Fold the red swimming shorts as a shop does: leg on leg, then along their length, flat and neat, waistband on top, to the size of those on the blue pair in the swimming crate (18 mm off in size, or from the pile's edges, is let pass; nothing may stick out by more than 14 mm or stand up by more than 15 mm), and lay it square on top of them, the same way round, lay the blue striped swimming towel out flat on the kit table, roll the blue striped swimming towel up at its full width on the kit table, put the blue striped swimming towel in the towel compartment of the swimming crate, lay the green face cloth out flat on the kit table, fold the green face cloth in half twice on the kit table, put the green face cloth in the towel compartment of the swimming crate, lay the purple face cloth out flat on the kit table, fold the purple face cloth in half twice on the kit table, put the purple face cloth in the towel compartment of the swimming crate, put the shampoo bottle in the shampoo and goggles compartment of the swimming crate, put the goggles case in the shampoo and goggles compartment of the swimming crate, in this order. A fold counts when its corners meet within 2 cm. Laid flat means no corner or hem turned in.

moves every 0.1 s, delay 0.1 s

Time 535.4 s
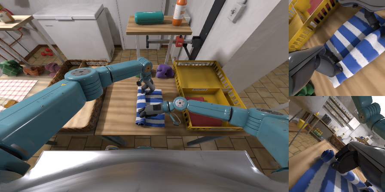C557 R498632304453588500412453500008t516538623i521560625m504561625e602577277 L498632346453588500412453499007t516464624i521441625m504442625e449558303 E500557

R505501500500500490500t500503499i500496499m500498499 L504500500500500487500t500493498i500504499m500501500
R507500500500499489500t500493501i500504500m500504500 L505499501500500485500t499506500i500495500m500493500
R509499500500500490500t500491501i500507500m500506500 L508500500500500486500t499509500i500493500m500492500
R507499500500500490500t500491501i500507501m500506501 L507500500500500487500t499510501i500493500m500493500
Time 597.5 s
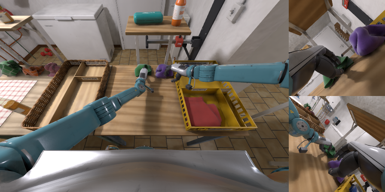C557 R538606358478594526439466572042t515518624i522575625m504575625e612535288 L500632391509572569491569428017t515469624i521438625m504437625e457580288 E500557

Lt500497500i500503500m500503500
Lt500495500i500505500m500505500
Li500505500m500506500
Lt500496500i500505500m500506500
Lt500496500i500505500m500506500
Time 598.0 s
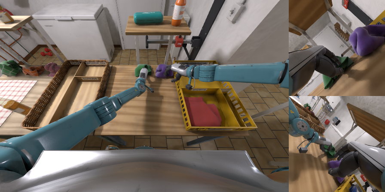C557 R538606358478594526439466572042t515518624i522575625m504575625e612535288 L500632391509572569491569428008t515465624i521442625m504442626e458580288 E500557

Lt500496500i500505500m500506500
Lt500496500i500506500m500506500
Lt500496500i500506499m500506499
Lt500495500i500506498
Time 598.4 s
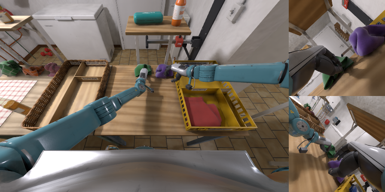C557 R538606358478594526439466572042t515518624i522575625m504575625e612535288 L500632391509572569491569428000t515461624i521447626m504449626e458580288 E500557

Lt500494500
Lt500493499
Li500502500
Lt501491497i499505498m501503499
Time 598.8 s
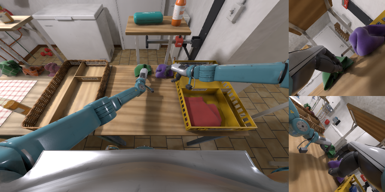C557 R538606358478594526439466572042t515518624i522575625m504575625e612535288 L500632391509572569491569428000t515459626i522449626m504452625e458580288 E500557

L499498496t501494497i499504498m500501499
L499496490t500498498i499501499m500499499e476514494
L498496485t500503499i500497500m500493500e471514494
L498495483t500507500i500492500m500490500e473511495
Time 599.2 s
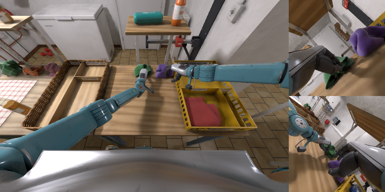C557 R538606358478594526439466572042t515518624i522575625m504575625e612535288 L500631388509572569491569428000t515458624i521448626m504451625e453583287 E500557

L498496483t500505501i500496500m500493501e476509494
L499495484t500508500i500492500m500491500
L499497488t500512500i500489500m500488500
L499498495t500512500i500488500m500488500
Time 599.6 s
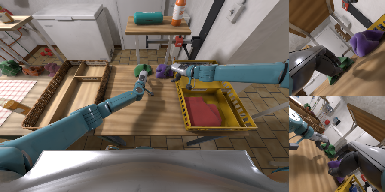C557 R538606358478594526439466572042t515518624i522575625m504575625e612535288 L499629381509572568491569428011t515466625i521440625m504440625e443587284 E500557

hold
hold
hold
L499498500500501500500t500499500i500502500m500502500
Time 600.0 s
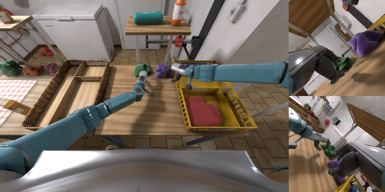C557 R538606358478594526439466572042t515518624i522575625m504575625e612535288 L499629381509572569491569428031t515476625i521430626m504430625e441588283 E500557

L491491502499503501500t500504500i500497500m500497500
L482483504497506501500t500502500i500498500m500498500
L479481507495508501500t500507500i500493500m500493500
L482484509495508501500t500501500i500499500m500499500
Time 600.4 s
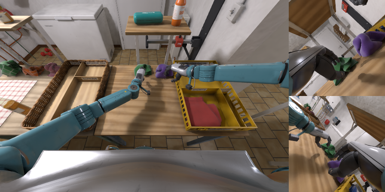C557 R538606358478594526439466572042t515518624i522575625m504575625e612535288 L495624381512574566485567427035t515478625i521428626m504428625e435587284 E500557

L486488511496508501500t500506500i500494500m500494500
L488493512496508501500t500501500i500499500m500499500
L489499516497508501500t500506500i500494500m500494500
L492503521498507500500t501501500i500499500m500499500
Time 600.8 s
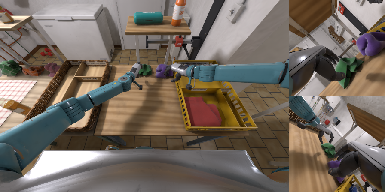C557 R538606358478594526439466572042t515518624i522575625m504575625e612535288 L489620386518578559476562425044t515482625i521424626m504424625e425581288 E500557

L495506522498507500500t501505500i500496500m500496500
L496507520499507500500i500497500
L498509514
L500511509
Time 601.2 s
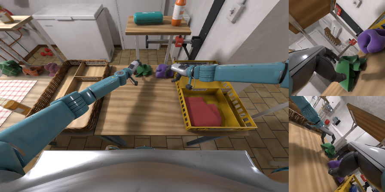C557 R538606358478594526439466572042t515518624i522575625m504575625e612535288 L487623395524580556468561427053t515487625i521419626m504419626e429578292 E500557

L501510506
L501513503
L500512502
L501511500
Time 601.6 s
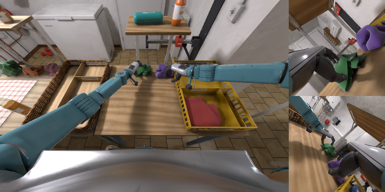C557 R538606358478594526439466572042t515518624i522575625m504575625e612535288 L487628397525580555468561427054t515488625i521419626m504419626e440580291 E500557

L501505500
hold
hold
L499500500499500500500t500497500i500503500m500503500
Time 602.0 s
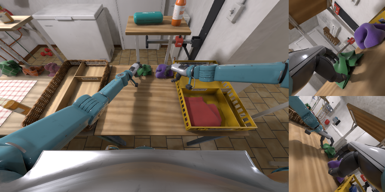C557 R538606358478594526439466572042t515518624i522575625m504575625e612535288 L487630397524580556468561427053t515487625i521419626m504419626e445581290 E500557

Lt500495500i500505500m500505500
Lt500495500i500505500m500505500
Lt499495500i500505500m500505500
Lt500496500i500506500m500505500
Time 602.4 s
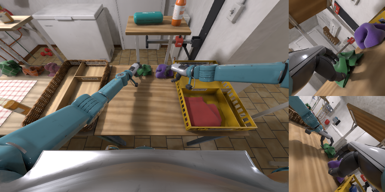C557 R538606358478594526439466572042t515518624i522575625m504575625e612535288 L487630397524580555468560427044t516483625i521423626m504424625e444580291 E500557

Lt500496500i500506500m500505500
Lt500495500i500506500m500505500
Lt500495500i500506500m500505500
Lt500495500i500506500m500506500
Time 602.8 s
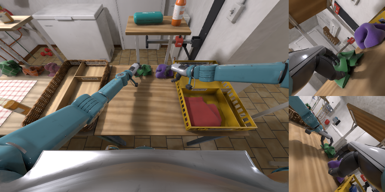C557 R538606358478594526439466572042t515518624i522575625m504575625e612535288 L487630397524580555468560427032t515478625i521431626m504430626e444580291 E500557

Lt500494500i500506500m500506500
Lt500494500i500506500m500506500
Lt500494500i500507500m500506500
Lt500495500i500507500m500506500
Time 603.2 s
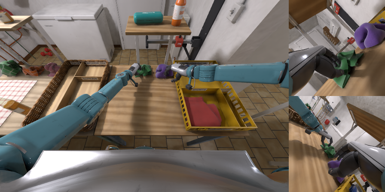C557 R538606358478594526439466572042t515518624i522575625m504575625e612535288 L487630397524580555468560427018t516471625i521438626m504438626e444580291 E500557

Lt500494500i500507500m500506500
Lt500494499i500507499m500506499
Lt499494499i500508499m500506499
Lt499495500i500507499m500505500
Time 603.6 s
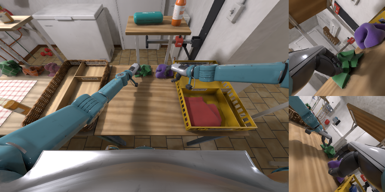C557 R538606358478594526439466572042t515518624i522575625m504575625e612535288 L487630397524580555468560427003t516464624i521446626m504445625e444580291 E500557

Lt500496500i500506499m500505500
Lt500496500m500505500
Lt500494500m500505500
Lt500494500m500503500
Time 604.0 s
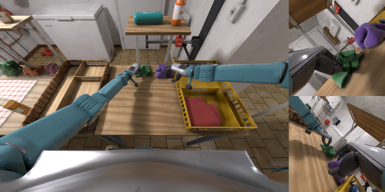C557 R538606358478594526439466572042t515518624i522575625m504575625e612535288 L487630397524580555468560427000t515460625i522451625m504452626e444580291 E500557

L504496502t500502499i500491501m500492500
L508493502498501501500m500490501
L504497501495500502500i499494500m500493500
L497503499494498503500i499499500
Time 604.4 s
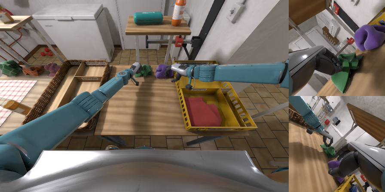C557 R538606358478594526439466572042t515518624i522575625m504575625e612535288 L489628397524581553467558426002t515461624i522444626m504445626e443579292 E500557

L498503499494498502500
L500502499494499502500
L499501500493499503500t500502500i500498499m500498499
L499501500490498505500
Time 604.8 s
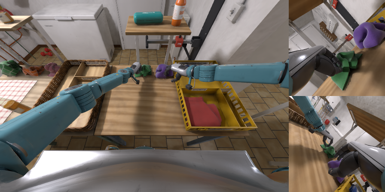C557 R538606358478594526439466572042t515518624i522575625m504575625e612535288 L488629397520586546467550420003t515462624i521444626m504444626e439572297 E500557

L499501500488497505500
L498500501491497504500
L498499500
L499500499498500501500e499501500
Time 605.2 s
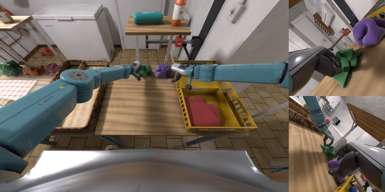C557 R538606358478594526439466572042t515518624i522575625m504575625e612535288 L487630397513592536468538413007t514464624i521442625m504442625e442561303 E500557

Le498507497
hold
Le498508497
hold
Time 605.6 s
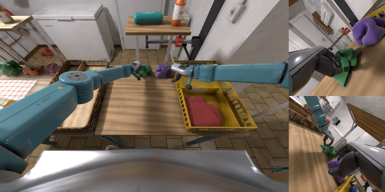C557 R538606358478594526439466572042t515518624i522575625m504575625e612535288 L487630396513593535467537413007t514464624i521442625m504442625e441562303 E500557

Le499511495
hold
Le500511494
L500500501t501503500i500497500m500497500
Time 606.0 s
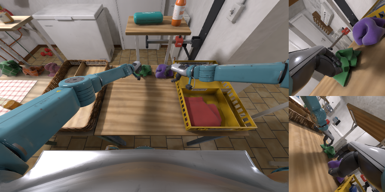C557 R538606358478594526439466572042t515518624i522575625m504575625e612535288 L487630396513593534467537413007t514464624i521442625m504442625e441565301 E500557

L500500500494498502500t501504500m500496500e509498501
L500498500488497505500m500497500
L501498498484497506500t500507500i500494500m500494500
L501498498486498505500t500503500i500497500m500497500
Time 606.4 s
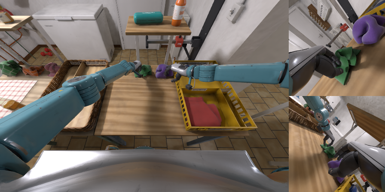C557 R538606358478594526439466572042t515518624i522575625m504575625e612535288 L487630396508597524469525408014t515468624i521439625m504438625e445564301 E500557

L502501495491496503500t500507500i500493500m500493500e525491500
L500505495496492501500t500502500i500497500m500498500e513496497
L500505494498491500500t500507500i500492500m500493500e503500497
L499509493498491501500t500511500i500489500m500489500e497505499
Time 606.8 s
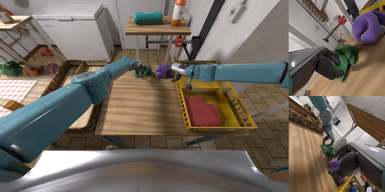C557 R538606358478594526439466572042t515518624i522575625m504575625e612535288 L487631394504599513476513404026t515474624i521432625m504432625e454560302 E500557

L499509497501494500500i500489500
L500509498505497499500i500491500
L500509498507499499500
L500509498507499499500t500495500i500500501m500502500
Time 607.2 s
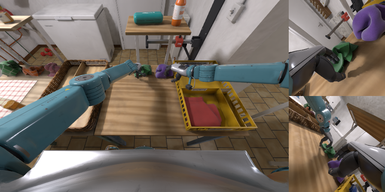C557 R538606358478594526439466572042t515518624i522575625m504575625e612535288 L487634392503599516483517403048t515484624i521420625m504422625e451563301 E500557

L500507497505500499500i500504500m501504500
L500505494503500499500t500495500i500507500m501506500
L499504492503500499500t500496500i500512500m500510500
L498504492504500499500t500495500i500512500m500511500e482504499
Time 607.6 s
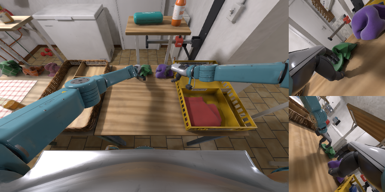C557 R538606358478594526439466572042t515518624i522575625m504575625e612535288 L487635391504597524484524404038t515477624i521423625m504425625e445566300 E500557

L498505492505500499500t500492501i500512500m500512500
L498505492505500499500t500499500i500503499m500501500
L498505492506500499500t501491498i500508498m500503499
L498505493508501499500t502485495i500513496m500506497
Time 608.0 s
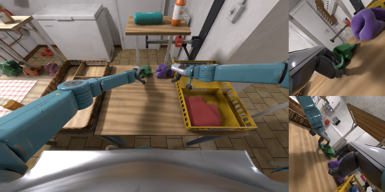C557 R538606358478594526439466572042t515518624i522575625m504575625e612535288 L487636388506595532484532407022t515470624i521433625m504433625e438568300 E500557

L499504495t502485496i500513497m500508498
L499502498502500499500t501490497
Lt500493498m500505499
Lt500492498i499507498m500505499
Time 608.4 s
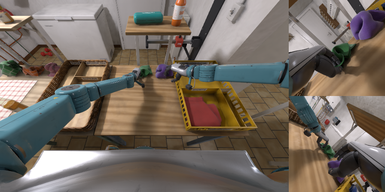C557 R538606358478594526439466572042t515518624i522575625m504575625e612535288 L486636387507592538484539409006t517460621i521442624m504437624e434572297 E500557

Lm500505499
Lt500491497i500508498m500506499
Li500509497
Lt501490496m501507498
Li499509497
hold
Lm500505498
Lt500489496i500510497
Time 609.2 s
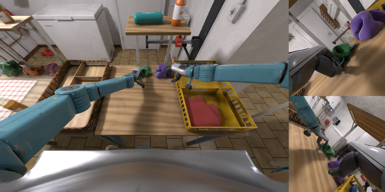C557 R538606358478594526439466572042t515518624i522575625m504575625e612535288 L486636387507592538484539409004t516460622i521442625m504441625e434572297 E500557

Lm500505498
L500501501
L500500500
L500498500t500488496
L500497500m500505498
L500496500i499510496
L499496500m500506498
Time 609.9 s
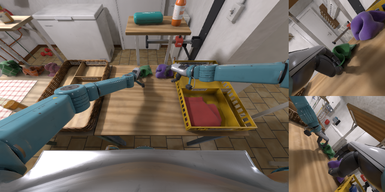C557 R538606358478594526439466572042t515518624i522575625m504575625e612535288 L486636387507592538484539409004t517460622i521442625m504441625e434572297 E500557

L499495500
L500494500
L500494499
L500493497t501487495
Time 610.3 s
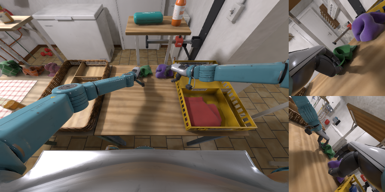C557 R538606358478594526439466572042t515518624i522575625m504575625e612535288 L486634387507592538484539409004t516460623i521442625m504441625e432571298 E500557

L500493497
hold
hold
hold
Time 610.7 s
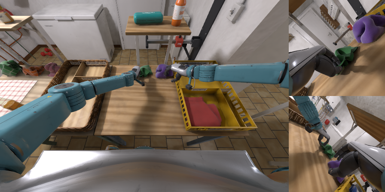C557 R538606358478594526439466572042t515518624i522575625m504575625e612535288 L486631386507592538484539409003t517460623i521442625m504441625e430570298 E500557

L499489495501502500500
L498478490503503500500
L497472486504504500500e472489500
L497473484503504499500
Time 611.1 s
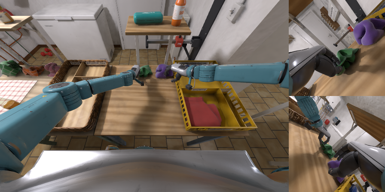C557 R538606358478594526439466572042t515518624i522575625m504575625e612535288 L486627384508591540482540410003t517460623i521442625m504441625e425569297 E500557

L497472484503504499500
L498472483503504499500
L498471480503505499500
L498470478503505499500e476487496
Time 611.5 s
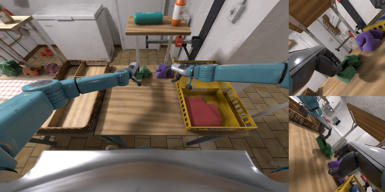C557 R538606358478594526439466572042t515518624i522575625m504575625e612535288 L485613376512589544477546414003t517460622i521442625m504441625e411564296 E500557

L497469476503504500500
L497469474502504500500
L497468472502504499500
L497468472503504499500
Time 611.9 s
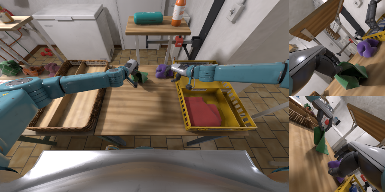C557 R538606358478594526439466572042t515518624i522575625m504575625e612535288 L484601367515587547473549417003t517460622i521442625m504441625e404560294 E500557

L498469473503504499500e482486494
L499470474502504499500
L499470475502504499500
L500470477503504499500
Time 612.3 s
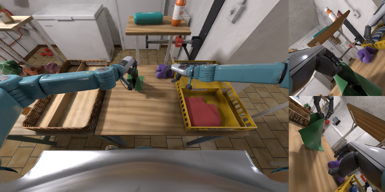C557 R538606358478594526439466572042t515518624i522575625m504575625e612535288 L483588355519585549469553421003t517460622i521442625m504441625e396554291 E500557

L500471478503504499500
L500472478502504499500
L501472478502504499500e491485498
L501472479503503499500e493485499
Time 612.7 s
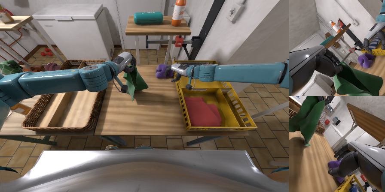C557 R538606358478594526439466572042t515518624i522575625m504575625e612535288 L483575345523583551465556425003t517460622i521442625m504441625e391550289 E500557

L501472480503503499500
L501474482502503499500
L501484488
Li500512496
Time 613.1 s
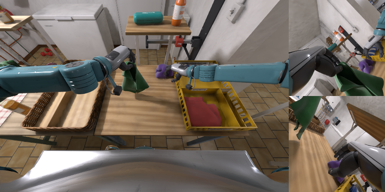C557 R538606358478594526439466572042t515518624i522575625m504575625e612535288 L484564337527580553463560429003t517460622i521441625m504441625e388544288 E500557

L501500500500501500500
hold
L500500500
hold
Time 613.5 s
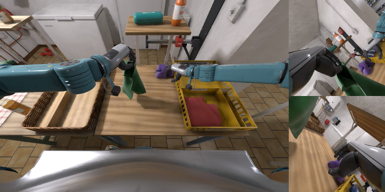C557 R538606358478594526439466572042t515518624i522575625m504575625e612535288 L484562336528580553462560430003t518460622i522442625m504441625e388543288 E500557

hold
hold
hold
hold
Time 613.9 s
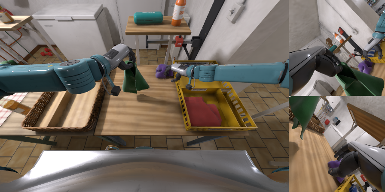C557 R538606358478594526439466572042t515518624i522575625m504575625e612535288 L484562336528580553462560430003t518460622i522442625m504441625e388543288 E500557

hold
hold
hold
hold
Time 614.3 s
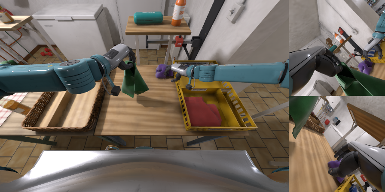C557 R538606358478594526439466572042t515518624i522575625m504575625e612535288 L484562336528580553462560430003t518460622i522442625m504441625e388543288 E500557

hold
hold
hold
hold
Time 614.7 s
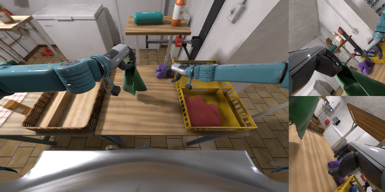C557 R538606358478594526439466572042t515518624i522575625m504575625e612535288 L484562336528580553462560430003t518460622i522442625m504441625e388543288 E500557

hold
hold
hold
hold
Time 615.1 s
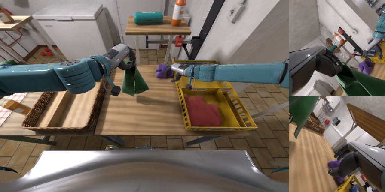C557 R538606358478594526439466572042t515518624i522575625m504575625e612535288 L484562336528580553462560430003t518460622i522442625m504441625e388543288 E500557

hold
hold
hold
hold
